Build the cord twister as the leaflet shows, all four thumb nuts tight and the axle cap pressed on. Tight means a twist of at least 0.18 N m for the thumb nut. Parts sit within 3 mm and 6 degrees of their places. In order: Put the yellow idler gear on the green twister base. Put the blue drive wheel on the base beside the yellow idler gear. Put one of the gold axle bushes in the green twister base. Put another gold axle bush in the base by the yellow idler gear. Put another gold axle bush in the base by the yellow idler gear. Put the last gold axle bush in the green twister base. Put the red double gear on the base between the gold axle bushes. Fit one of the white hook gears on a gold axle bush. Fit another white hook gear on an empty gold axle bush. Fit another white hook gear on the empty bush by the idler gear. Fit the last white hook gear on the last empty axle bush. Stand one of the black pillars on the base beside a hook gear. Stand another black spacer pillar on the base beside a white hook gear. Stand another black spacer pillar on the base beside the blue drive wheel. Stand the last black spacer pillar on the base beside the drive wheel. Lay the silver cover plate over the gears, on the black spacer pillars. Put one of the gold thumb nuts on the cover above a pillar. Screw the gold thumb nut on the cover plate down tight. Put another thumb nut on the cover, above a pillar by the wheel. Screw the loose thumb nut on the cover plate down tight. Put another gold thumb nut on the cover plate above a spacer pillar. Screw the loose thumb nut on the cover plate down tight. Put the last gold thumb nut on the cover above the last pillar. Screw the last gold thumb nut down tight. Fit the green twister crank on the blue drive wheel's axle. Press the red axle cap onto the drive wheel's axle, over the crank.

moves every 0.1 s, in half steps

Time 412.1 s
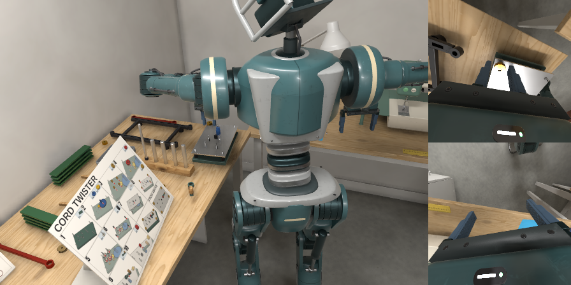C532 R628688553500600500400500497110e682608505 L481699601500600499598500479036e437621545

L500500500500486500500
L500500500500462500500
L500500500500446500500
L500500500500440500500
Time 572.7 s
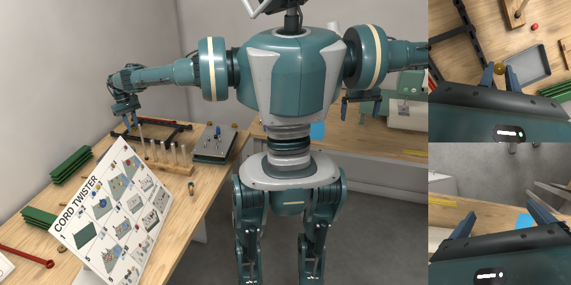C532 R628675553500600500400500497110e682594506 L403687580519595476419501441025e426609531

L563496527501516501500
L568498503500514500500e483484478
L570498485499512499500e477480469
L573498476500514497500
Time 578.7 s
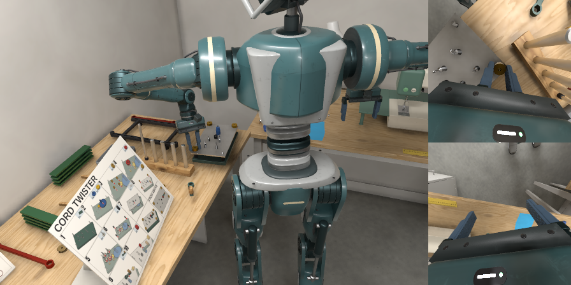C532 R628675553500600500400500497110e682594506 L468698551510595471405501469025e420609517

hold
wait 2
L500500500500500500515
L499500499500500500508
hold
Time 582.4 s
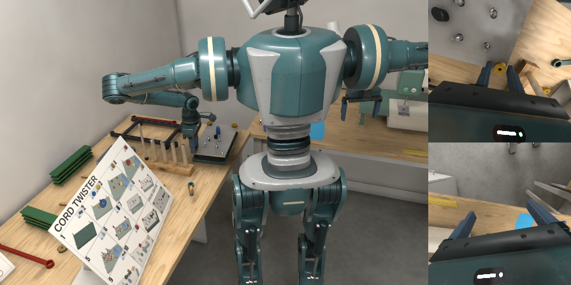C532 R628675553500600500400500497110e682594506 L467698552499600501480501402033e417607509

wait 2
L500500500500500500496
hold
L501500499
L501500499500500500496
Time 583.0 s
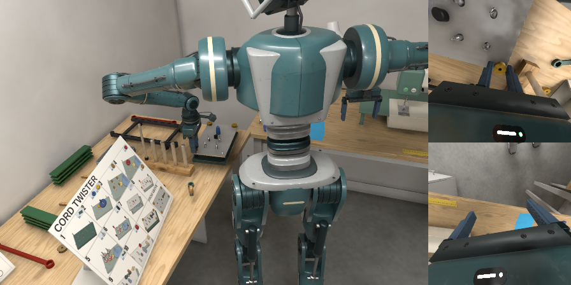C532 R628675553500600500400500497110e682594506 L467698552499600501480501402029e417607509

hold
L500502500500500500496
hold
hold
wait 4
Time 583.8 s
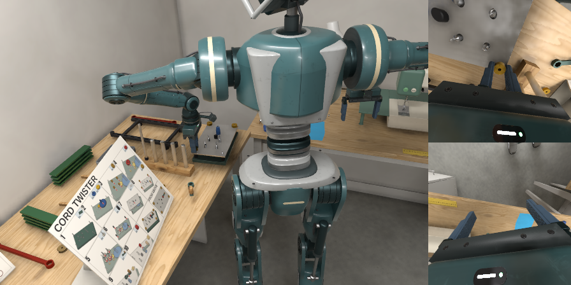C532 R628675553500600500400500497110e682594506 L467698551499600501480501402024e417607509

L500502500500508500500
L500502500500530500500
L500502500500556500500e501494507
L500502500500580500500e500492508
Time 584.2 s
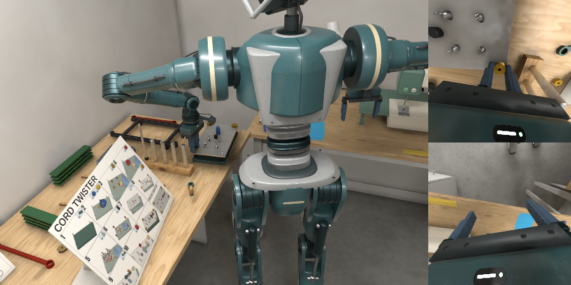C532 R628675553500600500400500497110e682593506 L467698551500600501451501413024e417607509

L500502500500596500500
L500500500500602500500
L500500500500602500500
L499500499500602500500
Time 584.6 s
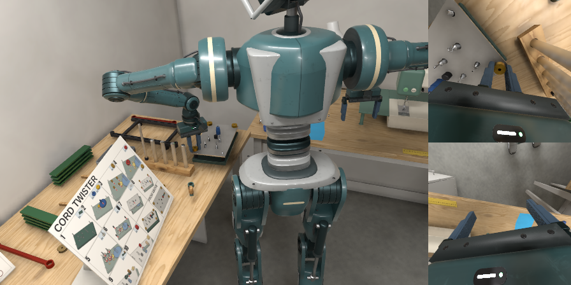C532 R628675553500600500400500497110e682594506 L468698551501600501404501472024e417606510

L499502499500602500500
L497502500500602500500
L497502500500602500500e501492507
L497502500500602500500e501490510
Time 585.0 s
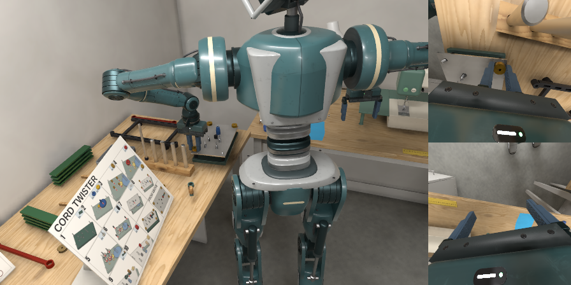C532 R628675553500600500400500497110e682594506 L468698551502600501412501547024e417605511

L497500500500602503500
L497500500500602503500
L497500500500604500500
L499500501500602500500
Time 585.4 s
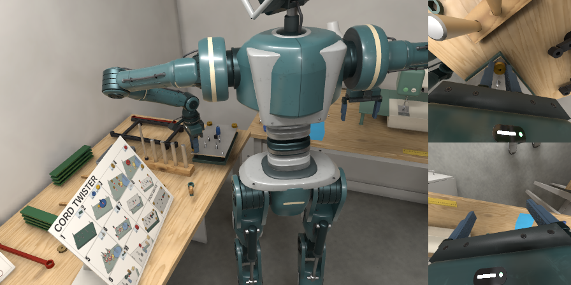C532 R628675553500600500400500497110e682594506 L468698551502600499471501596024e417604512

L499500501501602501506
L499500501501602501500
L499500501500602500500e501492507
L499500501500602500500e501490510
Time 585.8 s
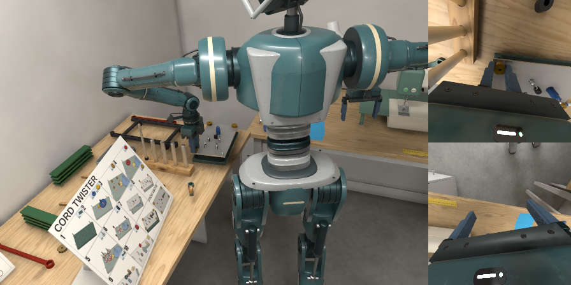C532 R628675553500600500400500497110e682594506 L467698550501600499546501589024e417603513

L499500501500602500500
L499500501501602501500
L499500501501604501500
L499500501500604500500
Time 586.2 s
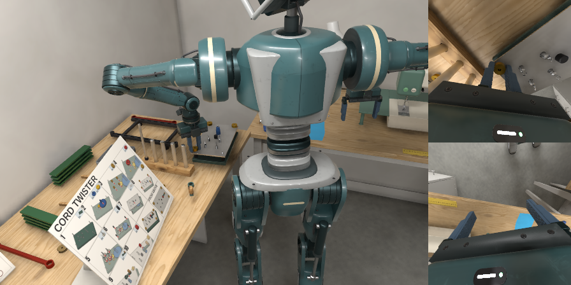C532 R628675553500600500400500497110e682594506 L467698551499600499595501530023e417602514

L500500503500596500500
L501500501500574500500
L500500500500552500500
L500500500500526500500
